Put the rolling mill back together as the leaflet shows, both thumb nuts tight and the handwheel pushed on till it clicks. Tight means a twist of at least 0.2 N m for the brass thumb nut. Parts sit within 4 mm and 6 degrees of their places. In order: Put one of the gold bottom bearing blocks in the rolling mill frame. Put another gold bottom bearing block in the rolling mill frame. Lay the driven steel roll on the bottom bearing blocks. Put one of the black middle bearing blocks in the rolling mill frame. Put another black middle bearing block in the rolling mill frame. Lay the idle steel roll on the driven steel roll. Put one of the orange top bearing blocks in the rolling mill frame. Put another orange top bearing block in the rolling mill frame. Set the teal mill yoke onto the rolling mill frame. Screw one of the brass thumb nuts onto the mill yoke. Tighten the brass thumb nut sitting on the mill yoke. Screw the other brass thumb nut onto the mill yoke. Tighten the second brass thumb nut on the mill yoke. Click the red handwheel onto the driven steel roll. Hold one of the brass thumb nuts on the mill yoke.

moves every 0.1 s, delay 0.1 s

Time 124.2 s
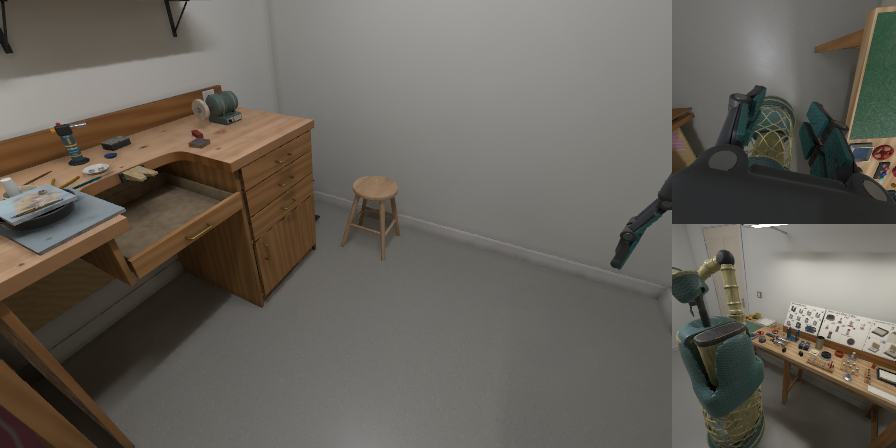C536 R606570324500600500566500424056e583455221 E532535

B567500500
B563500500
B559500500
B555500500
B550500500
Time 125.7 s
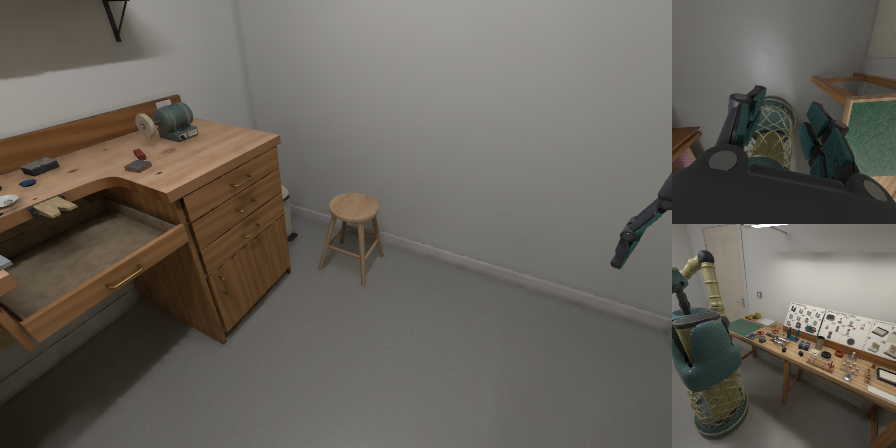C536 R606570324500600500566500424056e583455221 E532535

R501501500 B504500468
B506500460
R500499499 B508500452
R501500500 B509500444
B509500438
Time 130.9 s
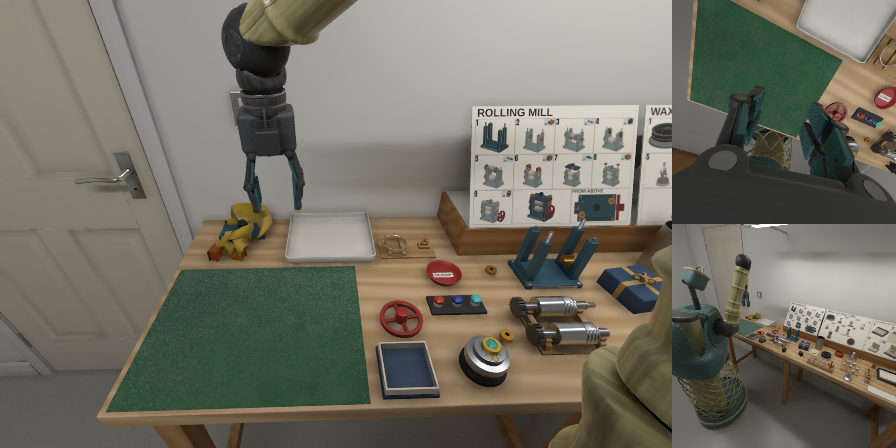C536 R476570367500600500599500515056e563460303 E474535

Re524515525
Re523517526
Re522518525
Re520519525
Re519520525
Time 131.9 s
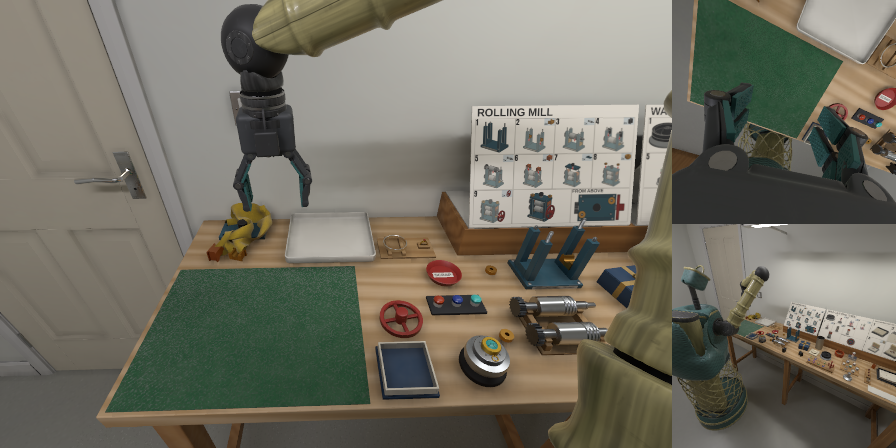C536 R476571368500600500599500515090e582477327 E474535

R476528508505502500500e469497508
R473533510506502501500e464498509
R472535510506502501500e461499509
R472536510506502501500e458500508
R471537510506502501500e456501507
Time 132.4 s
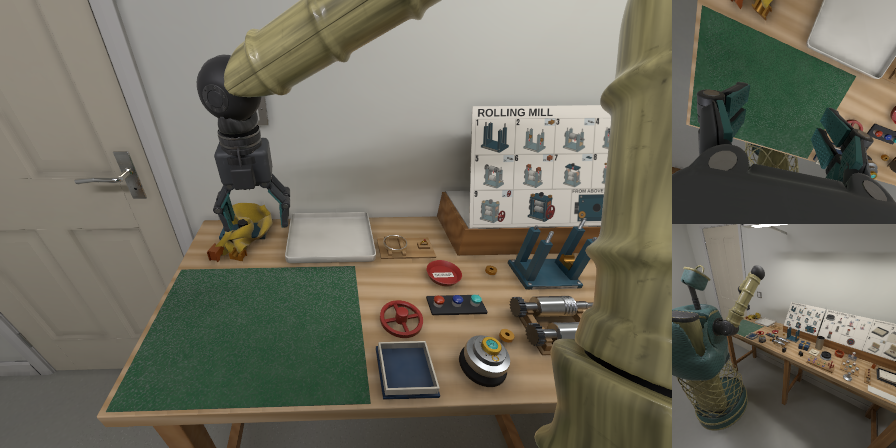C536 R463586372500600509599499511090e565476332 E474535

R471536510506502501500e454502506
R471536509506503501500e452503505
R471536509507503501500e450505503
R471535510507502502500
R472535511506502502500
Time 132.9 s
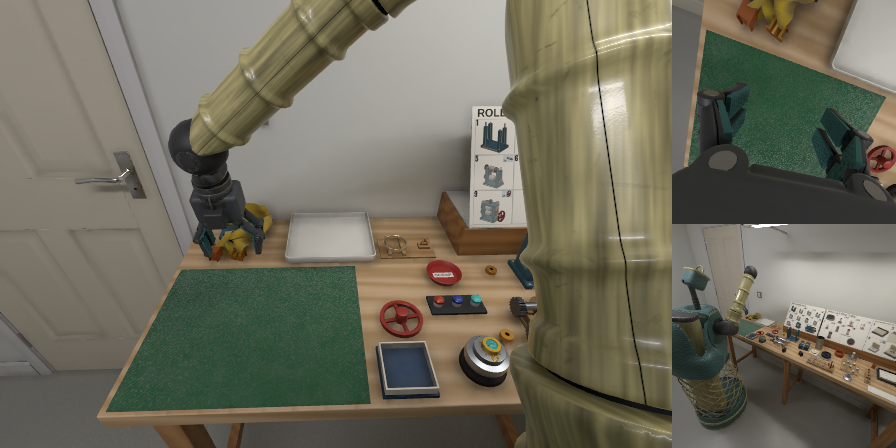C536 R447606378500598519600498506090e539478336 E474535

R474533510506502501500e446507494
R475529509506502501500e449507490
R481520506e463506493
R490511504502500501500e480504496
R497504503e492501497
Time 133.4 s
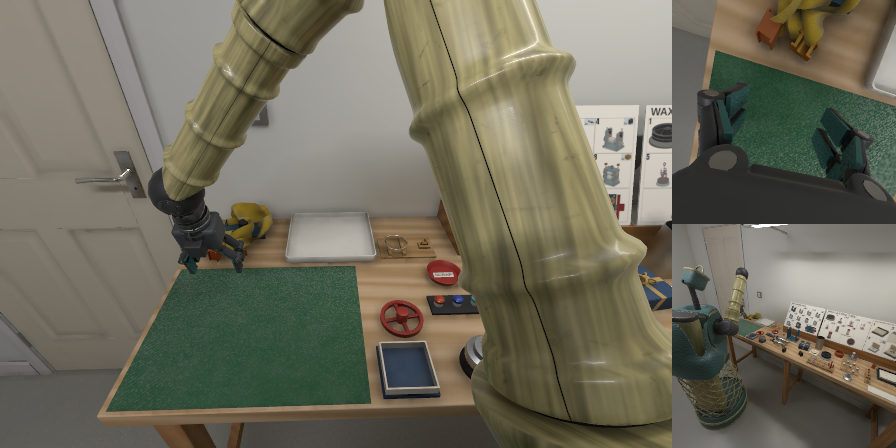C536 R434623383500596528600499502090e513483334 E474535

R499501500501500500500e497500498
Re499499499
hold
R501500501500500500460
R501500501500500500460
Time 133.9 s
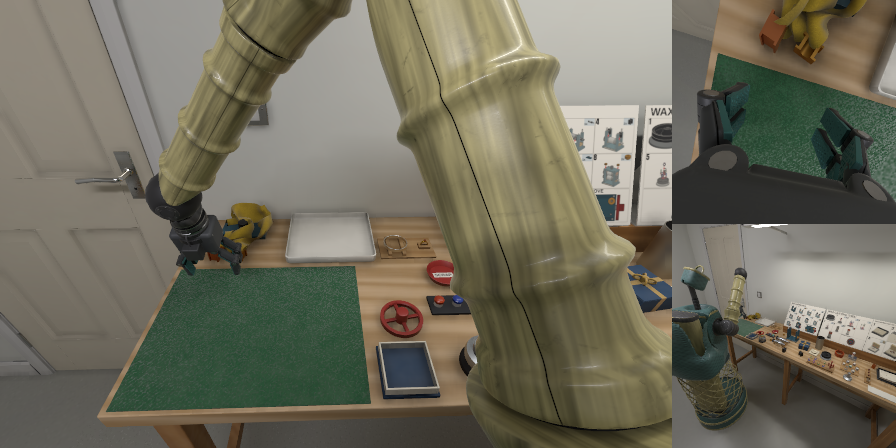C536 R433624383500596529600500502090e511483334 E474535

R501500500500498500460
R501500501499494499467
R501501502498491499500
R501502503497487498500
R501502503497484498500
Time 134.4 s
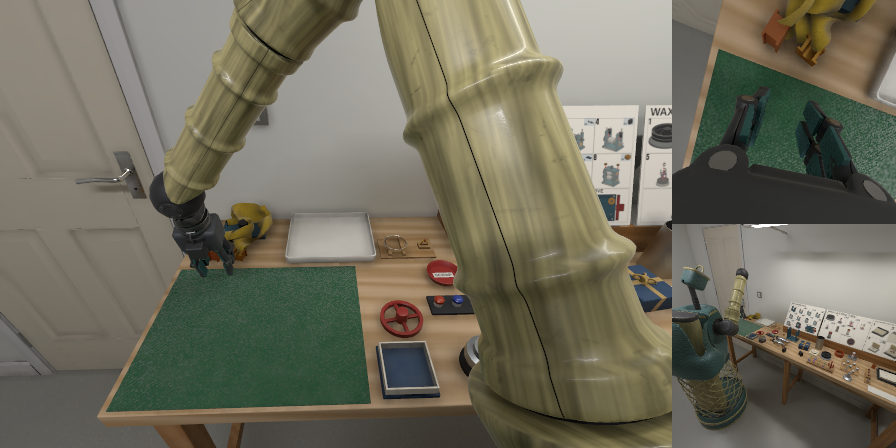C536 R433624384498596528599499510046e514484336 E474535

R501502503497484498500e523514523
R502502504496484497500
R502502504496483497500
R501502504497483498500
R501502503497484498500
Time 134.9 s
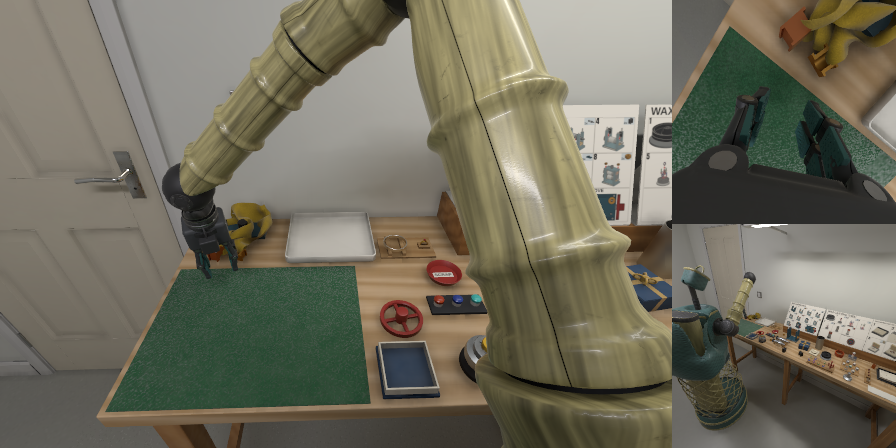C536 R434625386496598520591496541046e525492348 E474535

R501502504496484497500
R502502504496484497500e516518519
R501503504497484498500
R501502503497483498500
R501501503497483497500
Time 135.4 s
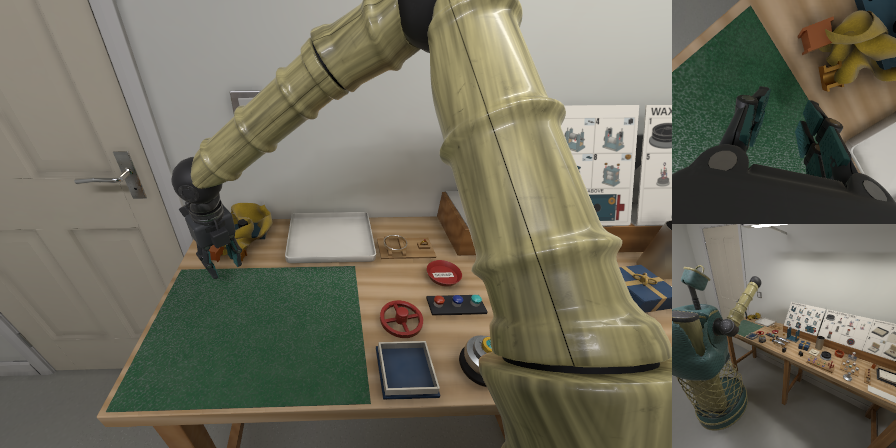C536 R435627388495599512574495567046e533500357 E474535

R501502503496484497500
R502502503496484498500e510518514
R502502504497484498500
R502502504497484498500
R500502504497485498500
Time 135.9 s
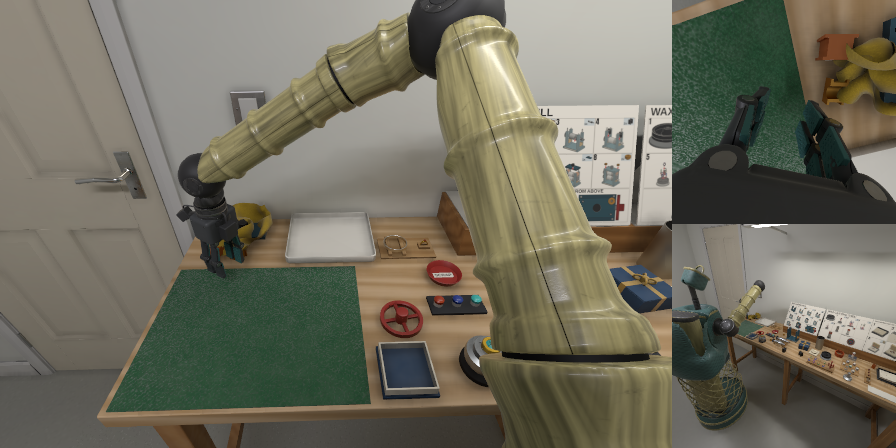C536 R436628390497600505548497587046e538509364 E474535

R500502506497488498500
R500501508498492498500
R500500510499496499500e501509505
R500499512e502507504
R500500513e500506503
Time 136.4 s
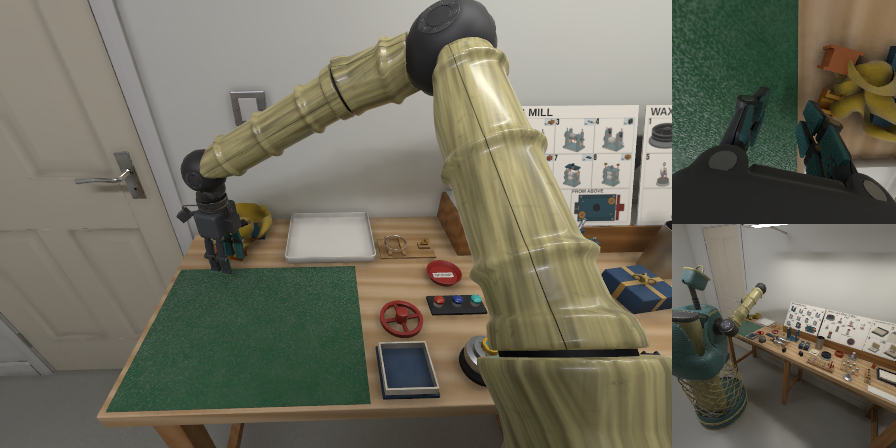C536 R436628394500600500530500595046e539515368 E474535

R499500512e499505503
R499500510
R500500508
R500499505
hold
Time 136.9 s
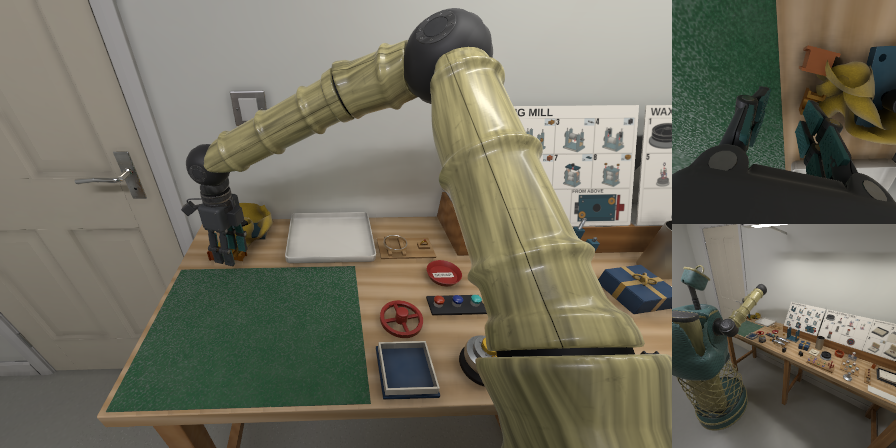C536 R436629400500600499530501595046e539518370 E474535

hold
hold
R500500500
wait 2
R500499501
R500500502
R500500503
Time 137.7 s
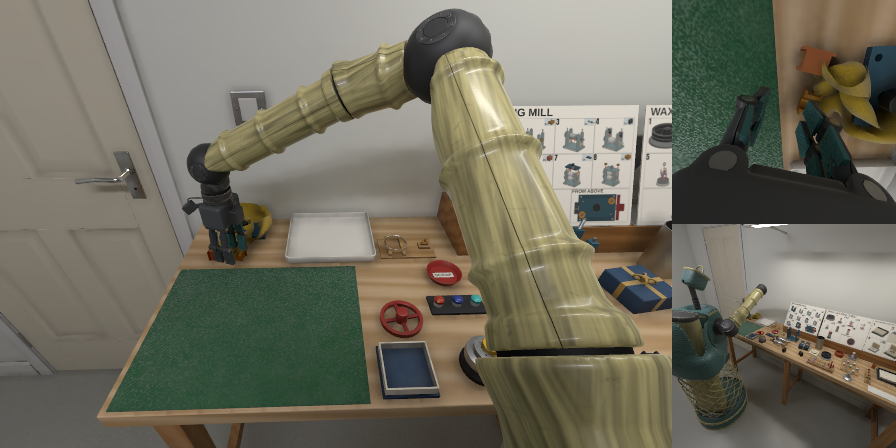C536 R436628401500600500530500595046e539518370 E474535

R500500504
R500499504
R500499503
R499500501
hold
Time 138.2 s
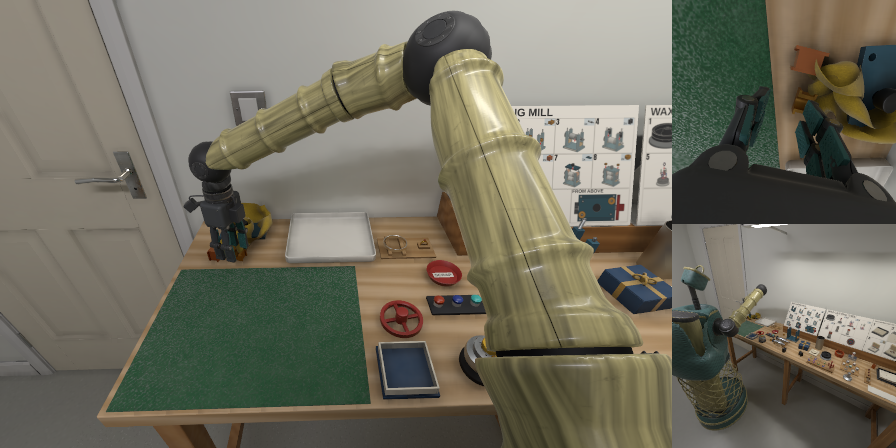C536 R436628403500600500530500595046e539518370 E474535

hold
hold
R500500501
R500501502
R500502503500499500500
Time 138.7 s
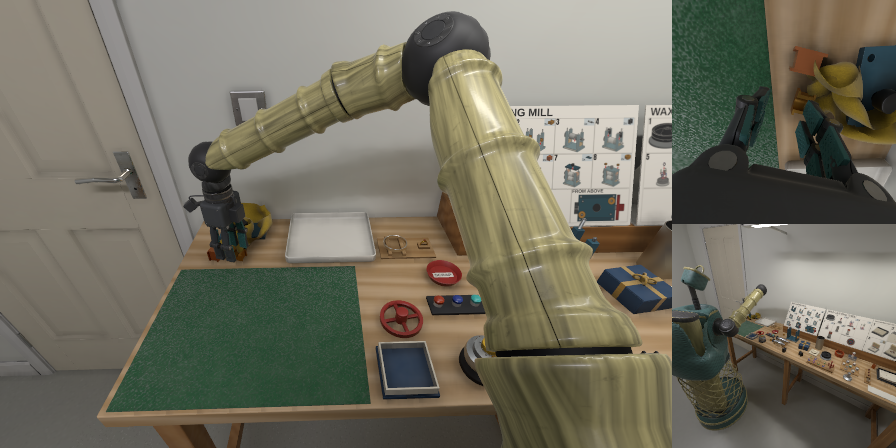C536 R436628404500600500530500595046e539518370 E474535

R500502505
R500502506
R499502507
R499503508
R500503508
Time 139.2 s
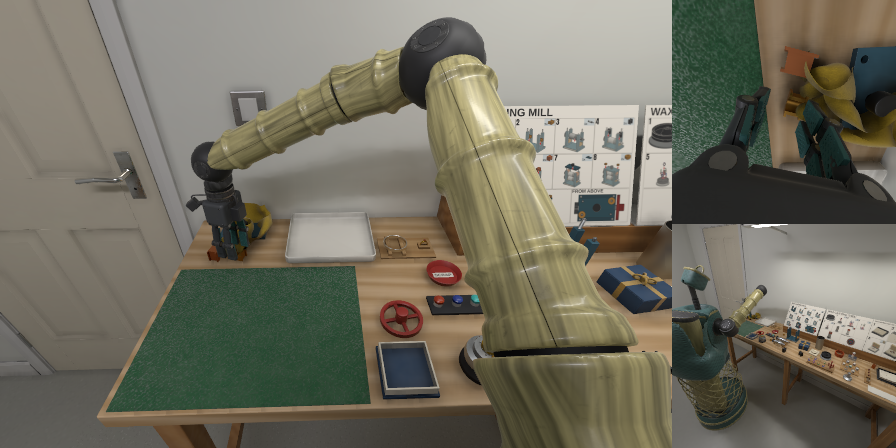C536 R436630407500600500530500596046e538520371 E474535

R500502507
R500501506
R500501504
hold
hold
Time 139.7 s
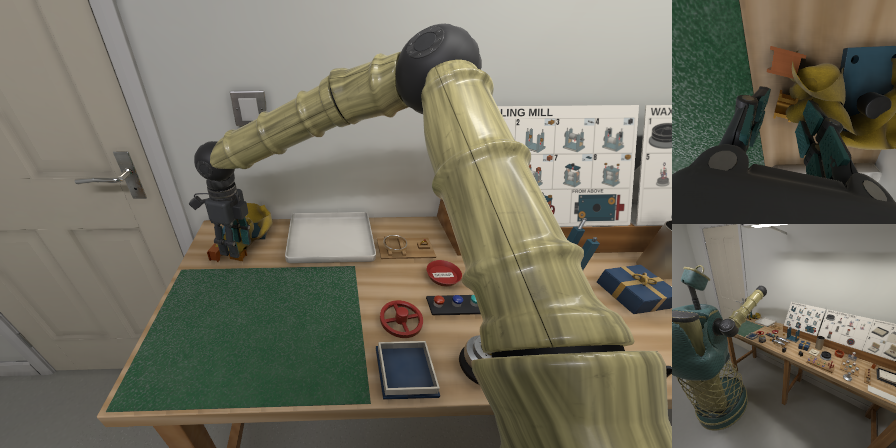C536 R436631410500600500530500595046e538522372 E474535

hold
R500502500
R501505501
R501510501e501507503
R501513501e500508504
R501511501e499506503
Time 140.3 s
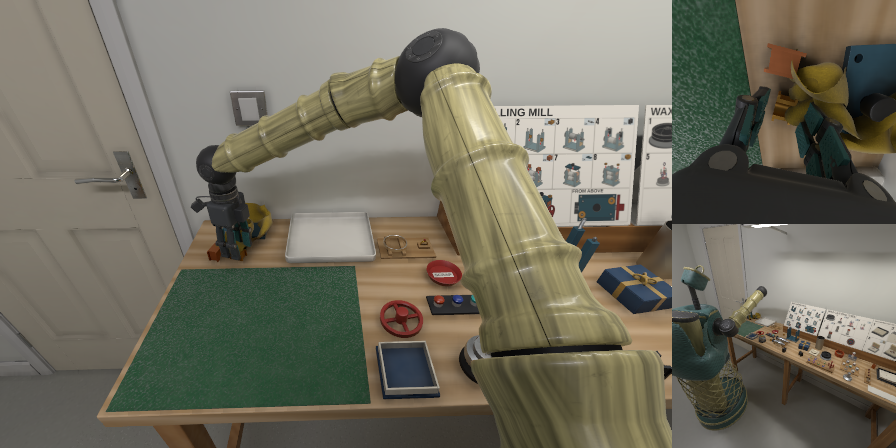C536 R436634411500600500530500596046e537523372 E474535

R500505500e499502501
Re500501500
hold
R500500500500500500469
hold
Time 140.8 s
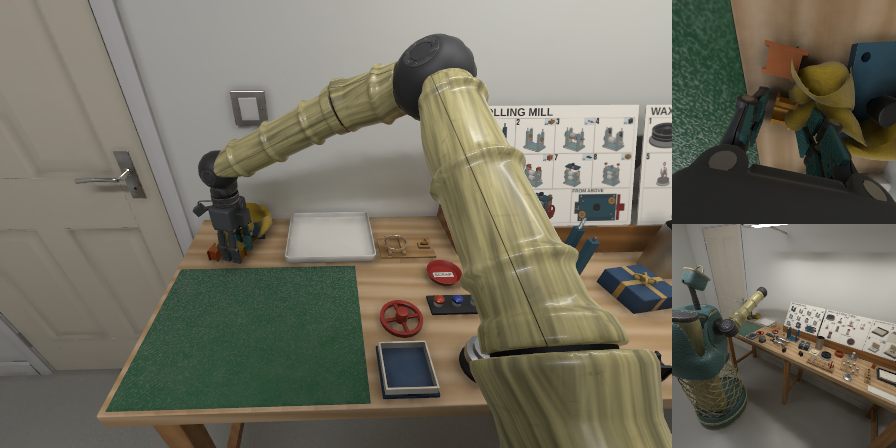C536 R436636411500600500530500596046e537525373 E474535

hold
hold
hold
hold
R499496499
R499490499
